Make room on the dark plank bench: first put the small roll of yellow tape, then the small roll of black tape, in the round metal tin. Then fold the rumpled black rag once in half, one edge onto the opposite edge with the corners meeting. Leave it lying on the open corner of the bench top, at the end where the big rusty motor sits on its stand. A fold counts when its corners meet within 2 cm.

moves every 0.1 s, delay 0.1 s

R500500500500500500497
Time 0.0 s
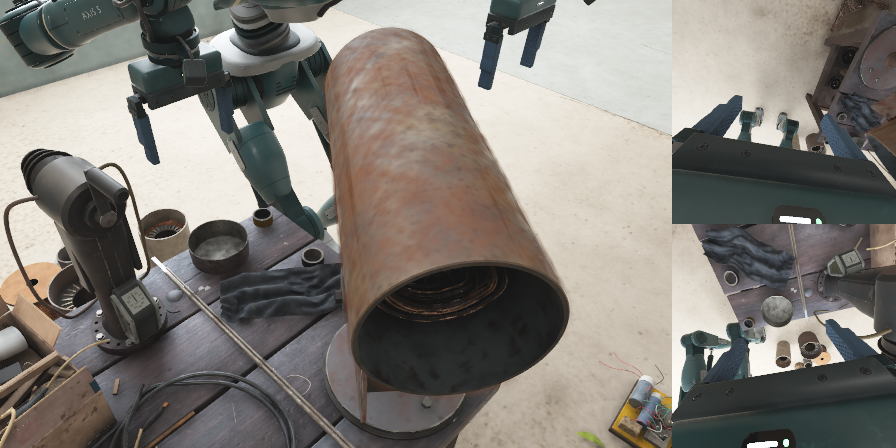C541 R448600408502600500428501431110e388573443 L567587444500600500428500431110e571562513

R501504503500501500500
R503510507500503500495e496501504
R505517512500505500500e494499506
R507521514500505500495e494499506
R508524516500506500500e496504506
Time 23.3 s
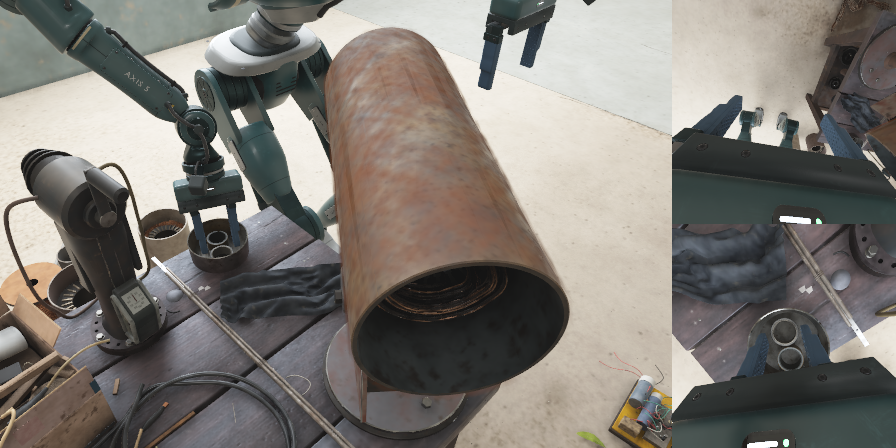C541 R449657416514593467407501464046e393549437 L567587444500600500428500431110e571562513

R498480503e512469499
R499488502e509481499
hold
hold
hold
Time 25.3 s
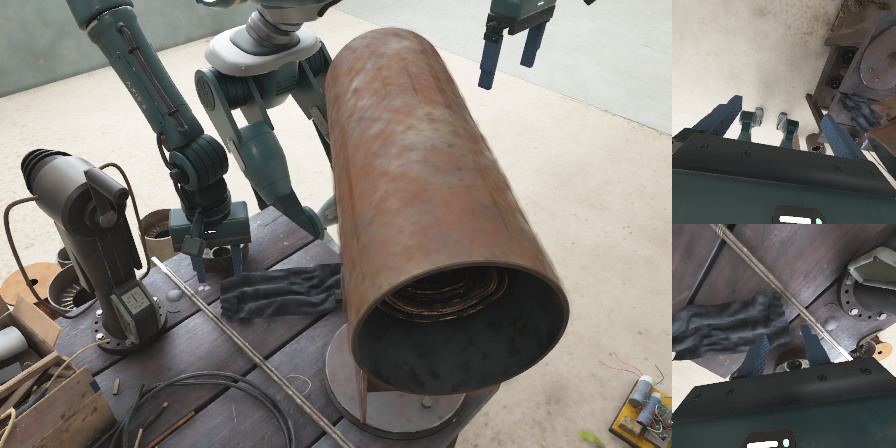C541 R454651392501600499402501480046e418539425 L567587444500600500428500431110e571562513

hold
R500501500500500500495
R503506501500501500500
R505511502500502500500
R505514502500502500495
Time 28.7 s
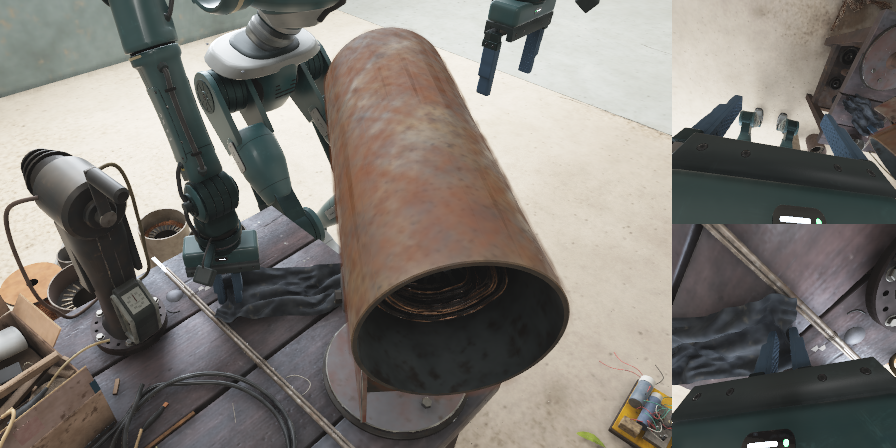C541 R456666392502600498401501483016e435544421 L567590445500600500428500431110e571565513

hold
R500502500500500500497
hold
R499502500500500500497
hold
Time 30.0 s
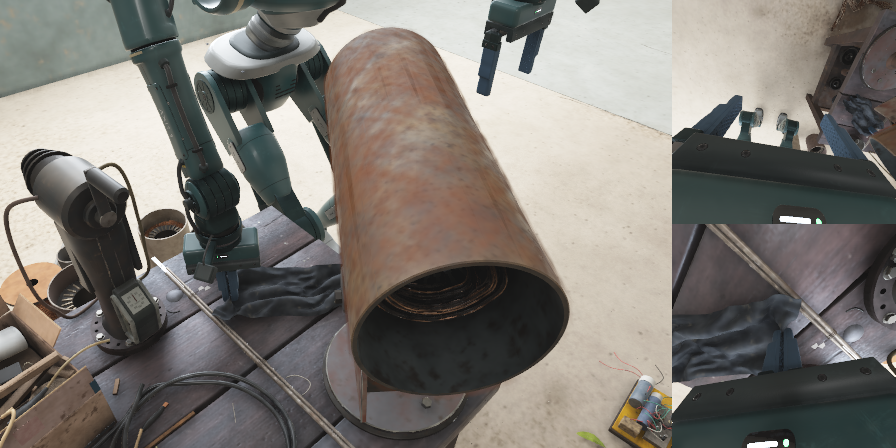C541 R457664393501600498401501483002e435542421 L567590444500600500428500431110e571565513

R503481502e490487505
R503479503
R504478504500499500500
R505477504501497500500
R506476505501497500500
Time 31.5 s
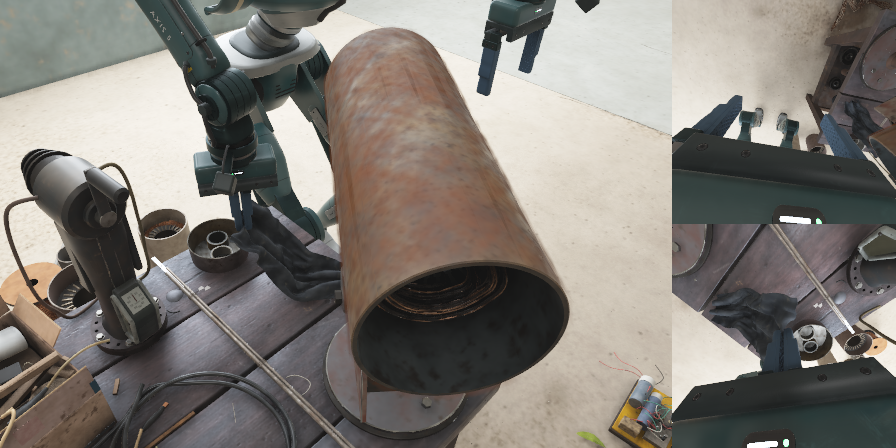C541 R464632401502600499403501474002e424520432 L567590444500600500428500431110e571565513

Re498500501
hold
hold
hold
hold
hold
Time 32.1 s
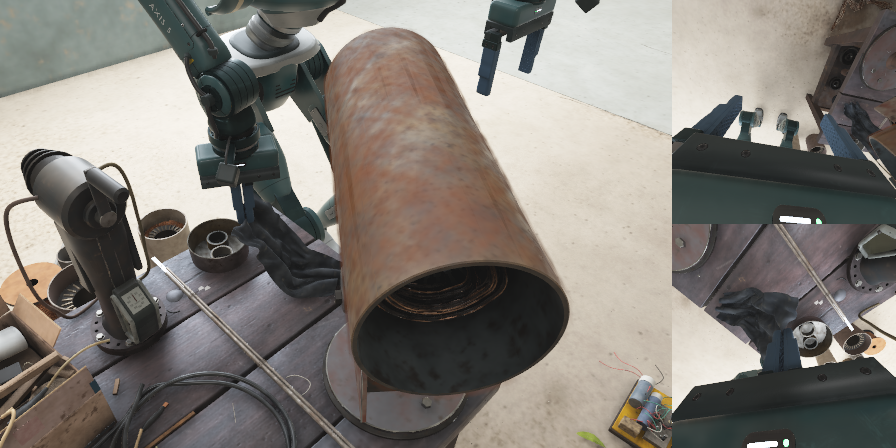C541 R465630402502600499404501473002e423520433 L567590444500600500428500431110e571565513

hold
R498498500
R495496500500499500500e489501503
R491493500500498500500e482504504
R488491501500497500500e476505506
R486489502500495501500e472507508
R485489503500494501500e468511509
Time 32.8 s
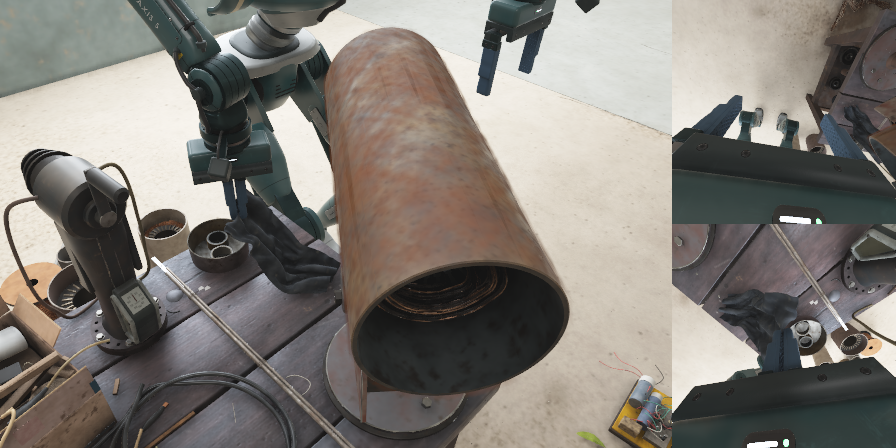C541 R461627402502600498405501470002e413522436 L567590444500600500428500431110e571565513

R485490504500493500500e465516510
R486490505500492500500e464521510
R489491506500491500500e467527509
R492492507501490501500e469533507
R495493507501488501500e474536505
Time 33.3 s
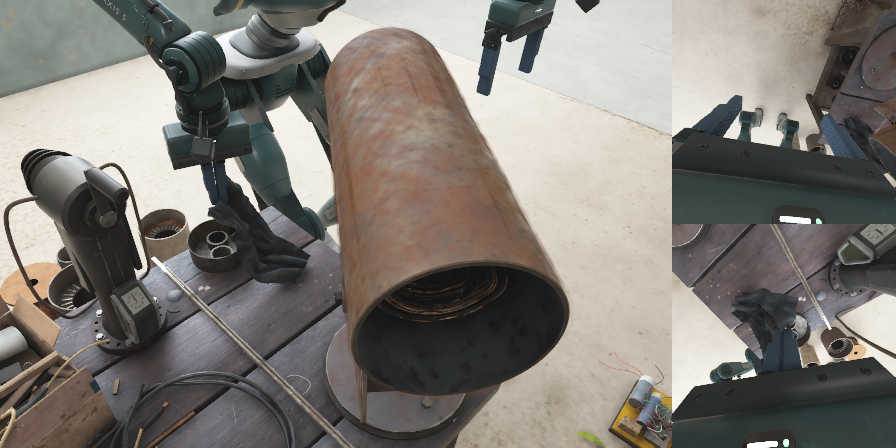C541 R455622405502600498409501458002e398530440 L567590444500600500428500431110e571565513

R500493507500485500500e479541503
R506493508500482500500e485545500
R511492507500481501500e492549496
R513491505500483501500e500550493
R514491503500486500500e505550492
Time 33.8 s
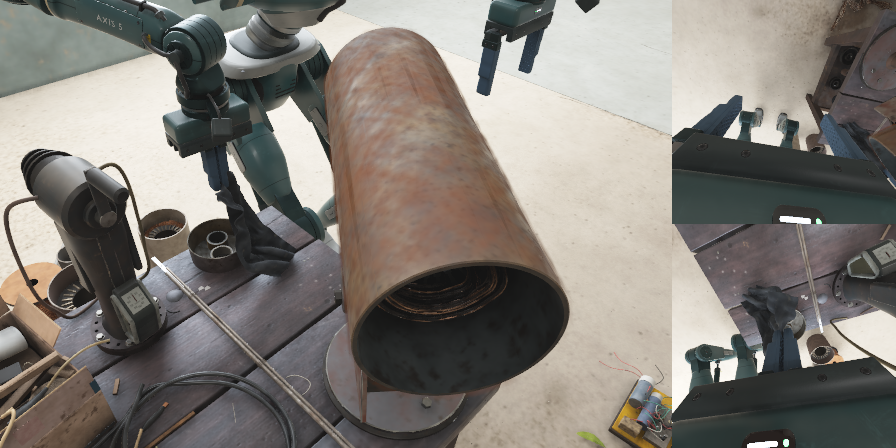C541 R456618408502600499424501435002e389551441 L567590444500600500428500431110e571565513

R515491503500487500500e512546491
R516490502500488500500e516538490
R514490502500489500500
R512490501500491500500
R510491501500493500500
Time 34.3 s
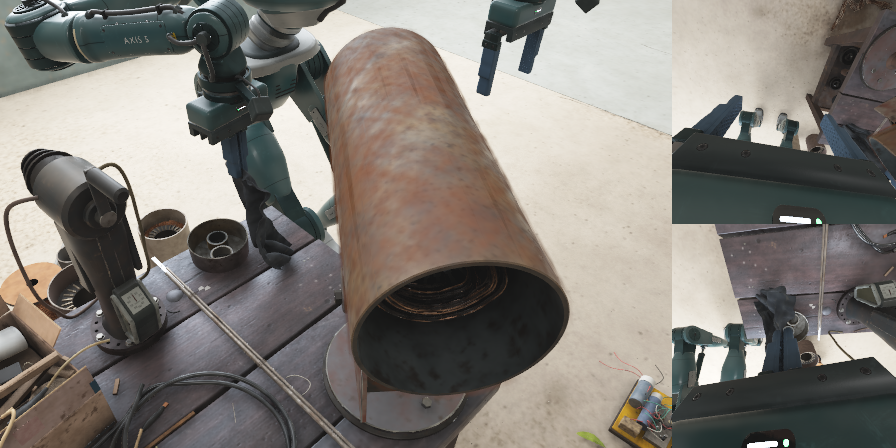C541 R463613410502600500441501419002e394572436 L567590444500600500428500431110e571565513

R508494501500495500500
R504496500500497500500
R502498500
hold
hold
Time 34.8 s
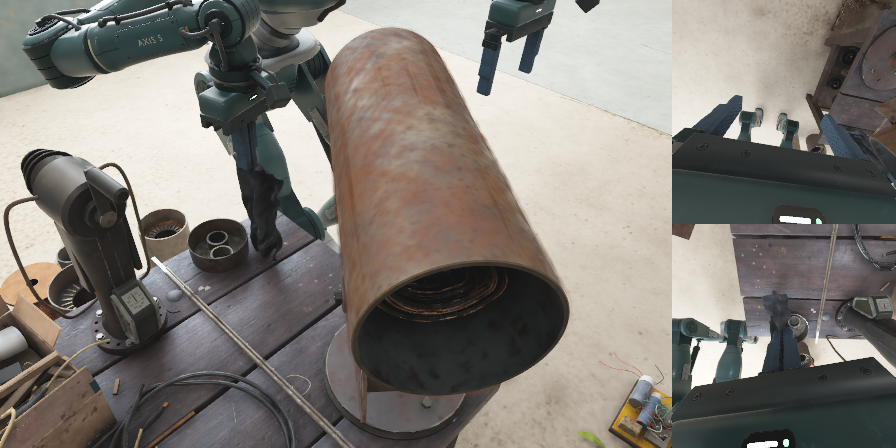C541 R467610410502600500448501415002e399577434 L567590444500600500428500431110e571565513

hold
hold
hold
hold
hold
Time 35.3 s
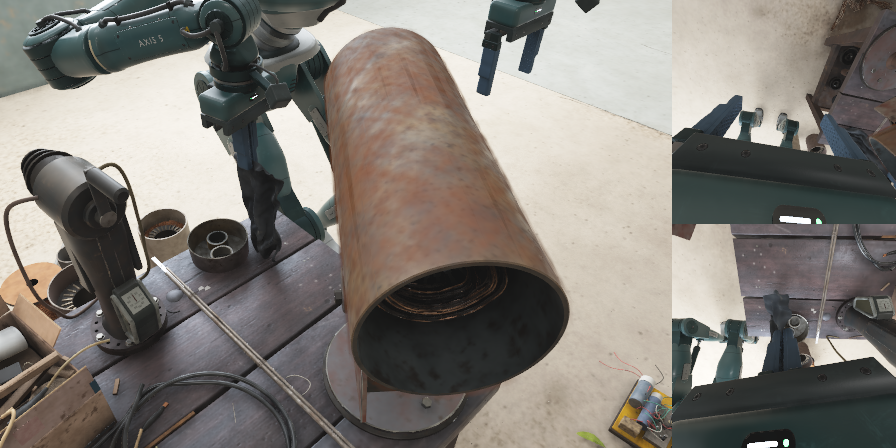C541 R467610410502600500448501415002e399577434 L567590444500600500428500431110e571565513

hold
hold
hold
hold
hold
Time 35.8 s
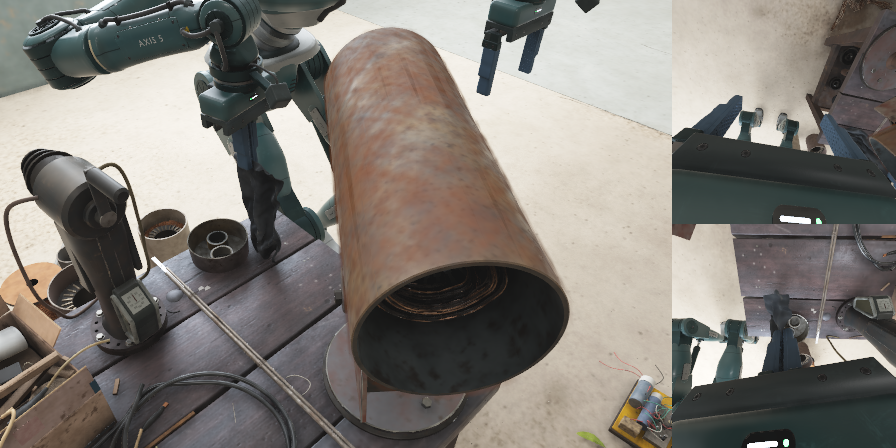C541 R467610410502600500448501415002e399577434 L567590444500600500428500431110e571565513

hold
hold
hold
hold
R502497504500497500500
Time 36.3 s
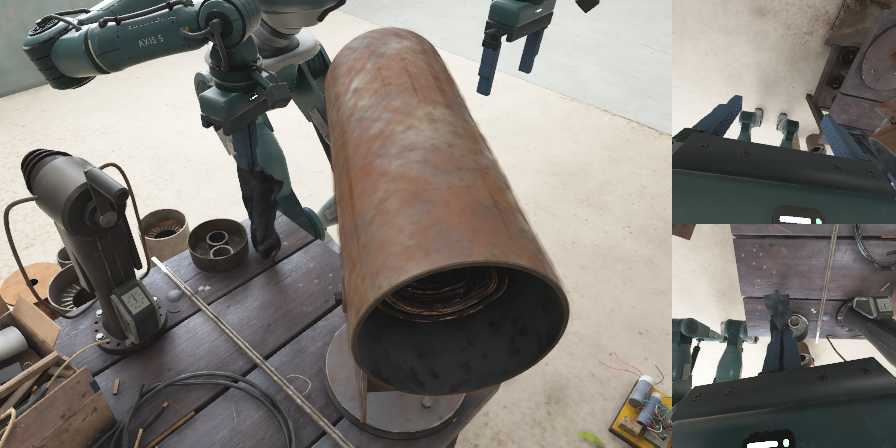C541 R467610410502600500448501415002e399577434 L567590444500600500428500431110e571565513

R504493507499494499500
R505491510499493498500e496490500
R506491511499492497500e495485500
R508493511499491497500e496489500
R510494512499491497500e500497499
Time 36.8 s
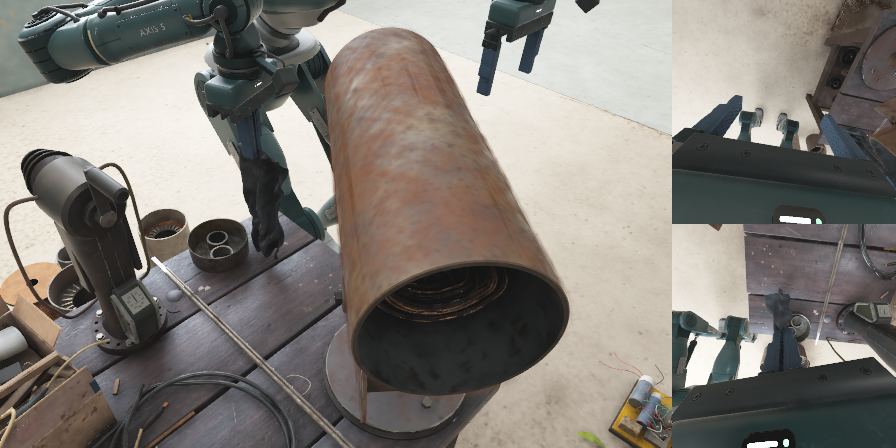C541 R469606414505600498458501409002e398573434 L567590444500600500428500431110e571565513

R512497514499491497500e503501498
R515499517499490497500
R518502518499490496500
R519504516500490496500
R513507509500492497500
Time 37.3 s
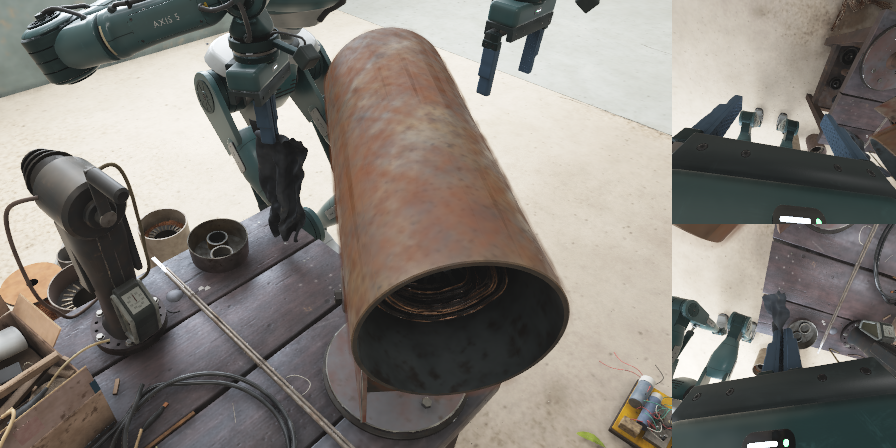C541 R477606422511599498473501404002e402576432 L567590444500600500428500431110e571565513

R505508499500494498500
R498511487
R496512478
R495513475
R495512476
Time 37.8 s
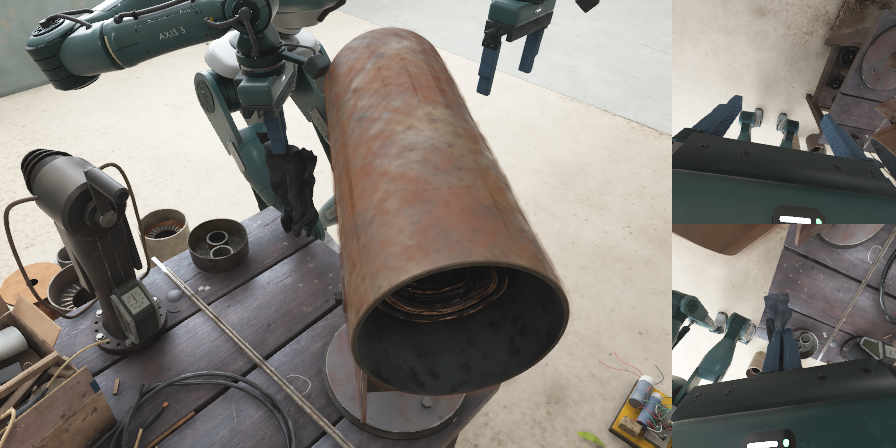C541 R478610419514599499480502402002e401577433 L567590444500600500428500431110e571565513

R495512478499500501500
R495513478
R496513479
R496514480
R495514480500500501500
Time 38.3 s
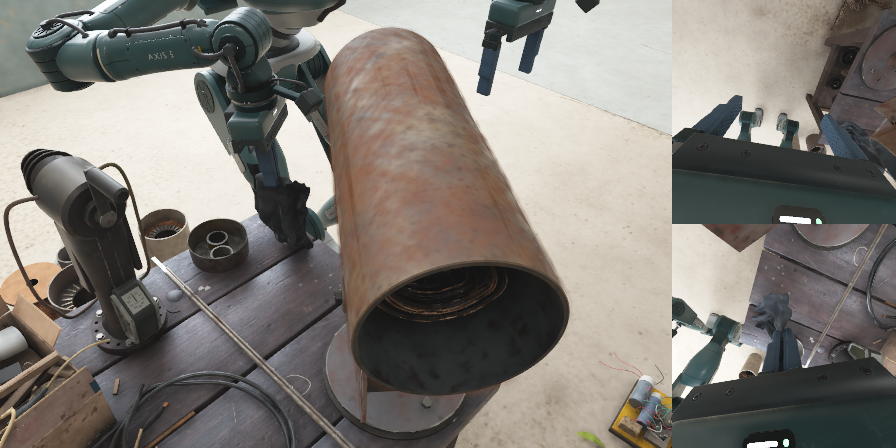C541 R476617406513599498480501402002e400578433 L567590444500600500428500431110e571565513

R496513480
R497513481500500502500
R497513484
R497514485500500502500
R497513486
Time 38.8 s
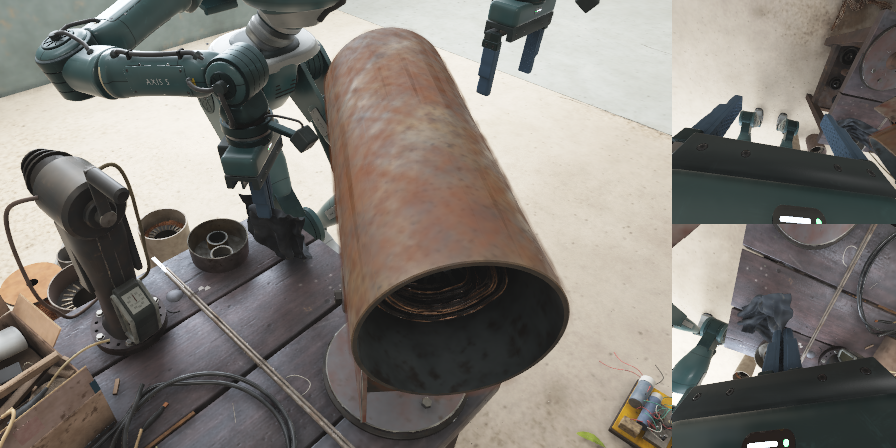C541 R474624397511599499480501402002e403581432 L567590444500600500428500431110e571565513

R497513486500500501500
R497512487500500501500
R497512488
R497511489500500501500
R497510490500500502500
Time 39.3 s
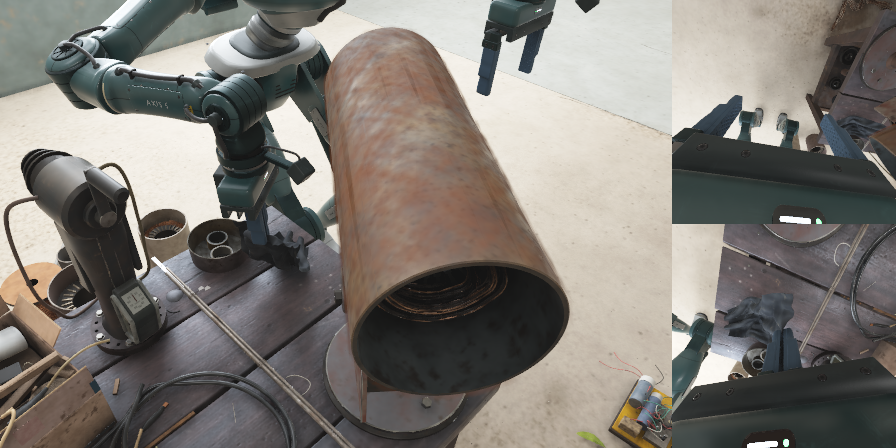C541 R473631390509600500480501402002e406584432 L567590444500600500428500431110e571565513

R498509491
R499506495
hold
R500500500
hold
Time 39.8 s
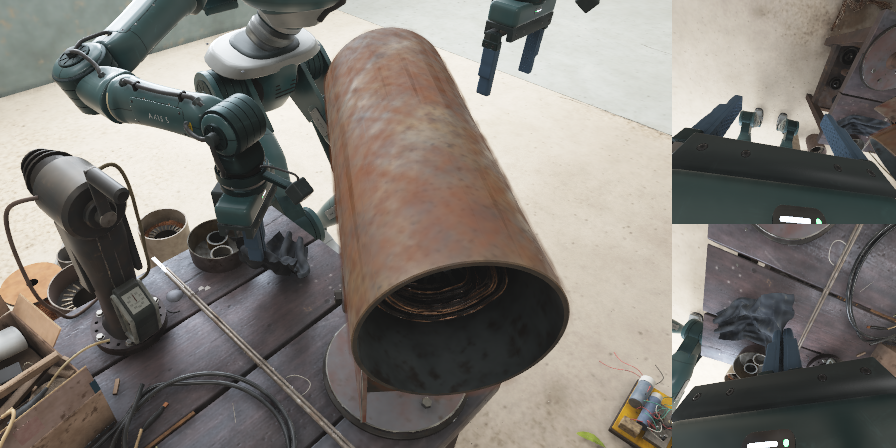C541 R472634387507600500480501402002e408585431 L567590444500600500428500431110e571565513

hold
R501500504498500500500
R501499507496500499500
R501499510494500499500
R502499511493500499500
R503500513493500499500
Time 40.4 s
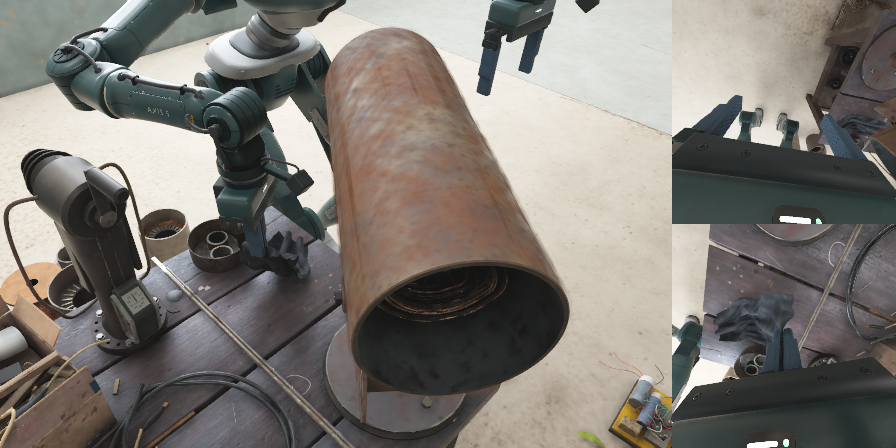C541 R472634390508599493480495402002e403584433 L567590444500600500428500431110e571565513

R502500514493500499500
R502500515492500499500
R503500515492500498500
R503500515491500499500
R503500515490501500500
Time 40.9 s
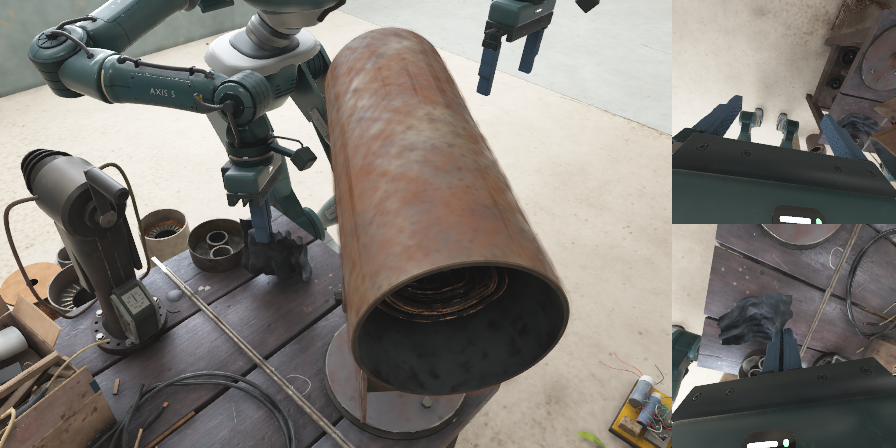C541 R473634397510597479479481404002e397579436 L567590444500600500428500431110e571565513

R503502516490501501500
R503503517490502502500
R503505517489502503500
R503505516489502503500
R503506515489502503500
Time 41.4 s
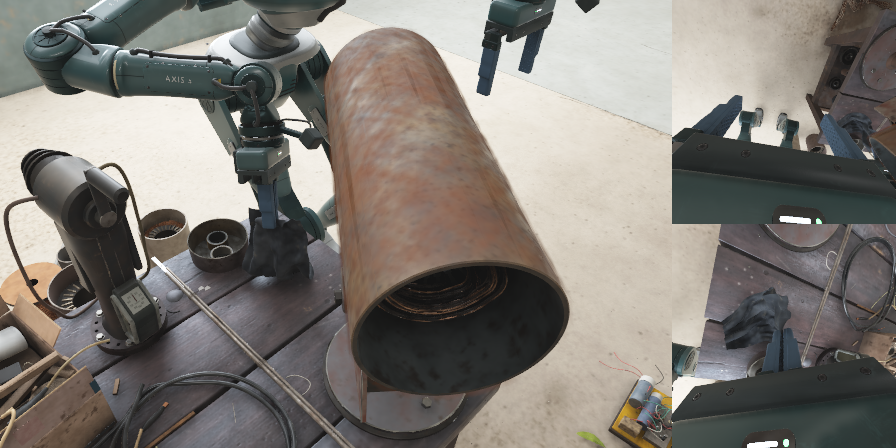C541 R475635405507592462478465409002e397581436 L567590444500600500428500431110e571565513

R502506515489502503500
R502507515490502504500
R502507515490503504500
R503508514491503504500
R502508513492503505500
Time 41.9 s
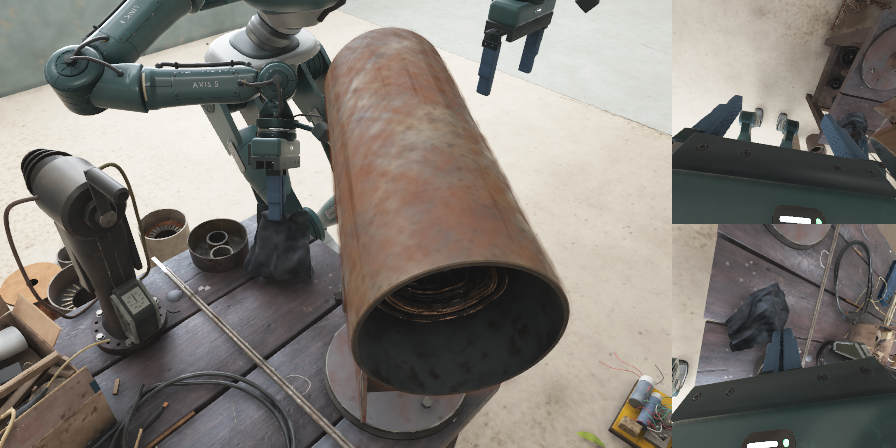C541 R476638412500584446477447418002e402590437 L567590444500600500428500431110e571565513

R502508512493502505500
R502508511493502505500
R501509510494502504500
R501509508495502504500
R501508507495502504500
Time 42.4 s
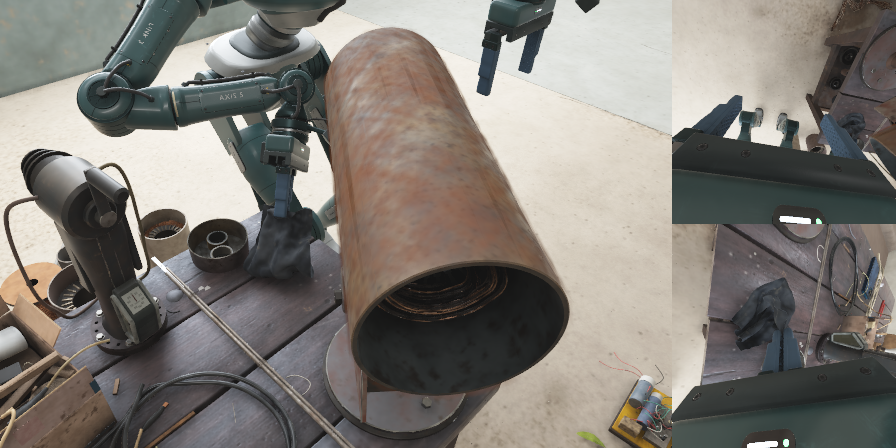C541 R477643419491575435479434428002e410602439 L567590444500600500428500431110e571565513

R502507506495502503500
R501504504
R500502502
hold
hold
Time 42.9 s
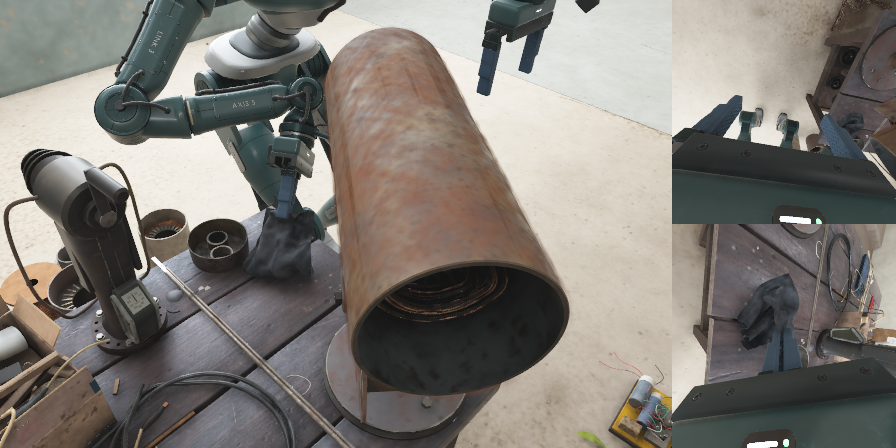C541 R477645421487571431479430432002e413606441 L567590444500600500428500431110e571565513

hold
R501502500499501501500
R502504501497501502500
R503506501496502503500e508515509
R504507501496502502500e507524520
R508508501495501502500e506540540
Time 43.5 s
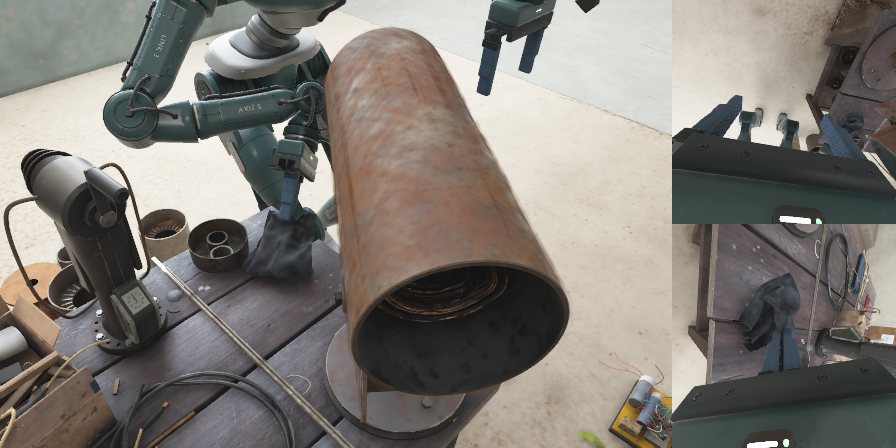C541 R478647421483568429480427435002e415609442 L567590444500600500428500431110e571565513

R503509501495502503500e505547556
R497510502495504504500e505536548
R496510501495504503500e505519529
R500509500495503502500e506509515
R501510501496503501500e505507512
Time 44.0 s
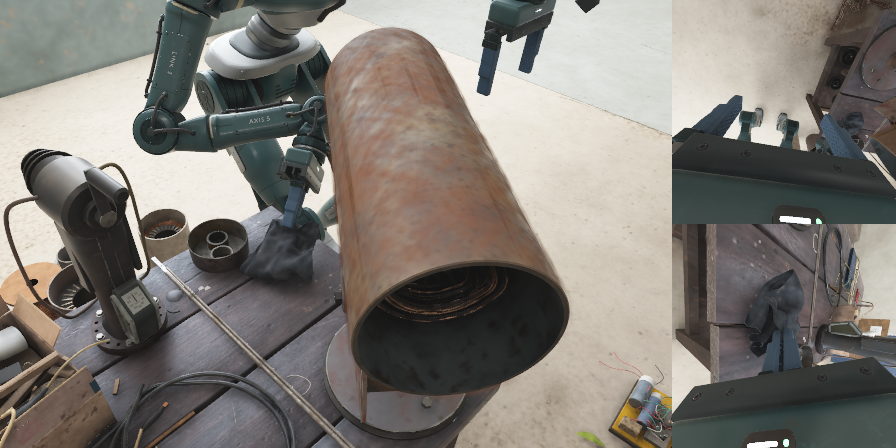C541 R479652422477561425480421442002e417626462 L567590444500600500428500431110e571565513

R501509501497502501500e505507511
R501507500498502501500e504506510
hold
R500501500
hold
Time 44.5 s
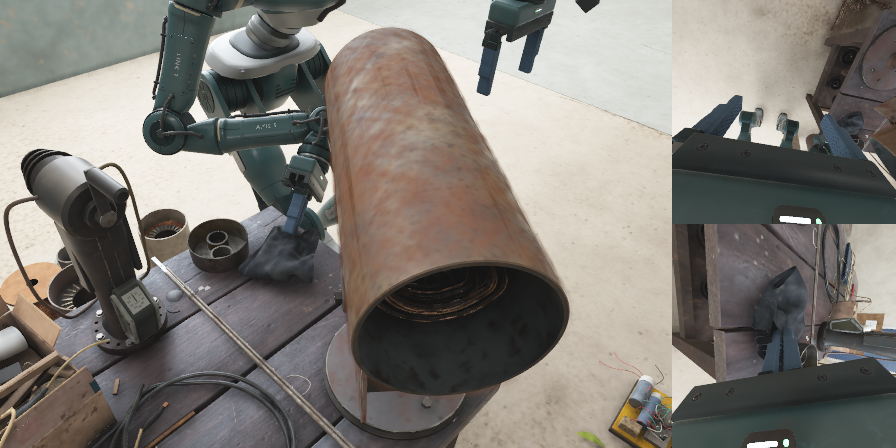C541 R479655422473558423480419446002e420629467 L567590444500600500428500431110e571565513

hold
R500500500500501500500e502503504
R500501499500503500500e505505508
R500501498500504500500e508506509
R500501498500505500500e508506509
R500501498500504500500e508505508
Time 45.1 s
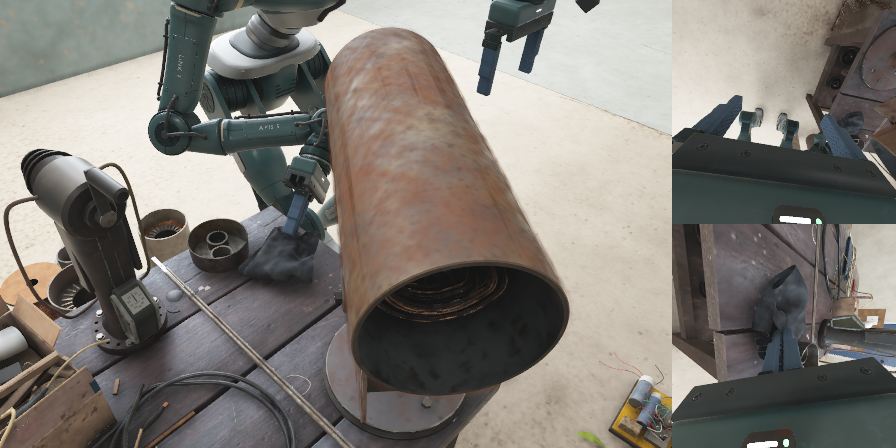C541 R479655421469558425477419446002e422631470 L567590444500600500428500431110e571565513

R500501498499504500500e507505508
hold
R500501500500501500500
hold
hold
R500500500500500500515
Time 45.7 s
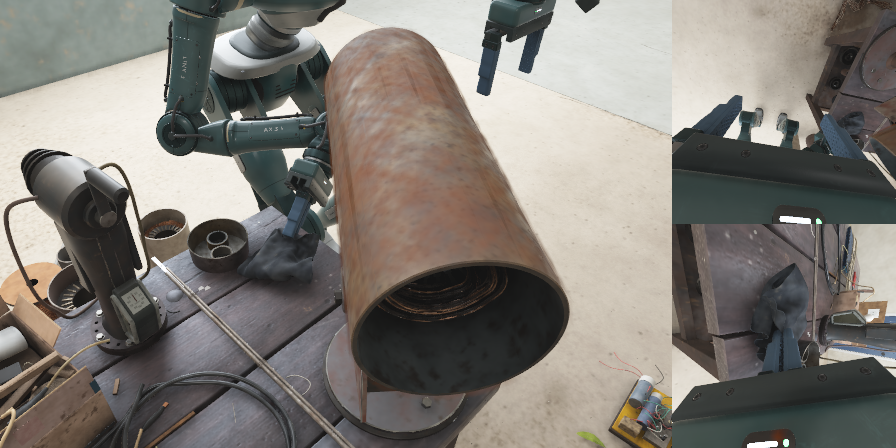C541 R479656421466558426475419447002e424632473 L567590444500600500428500431110e571565513

R500500500500500500514
hold
hold
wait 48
R502498502e502501504
R503496504e504503508
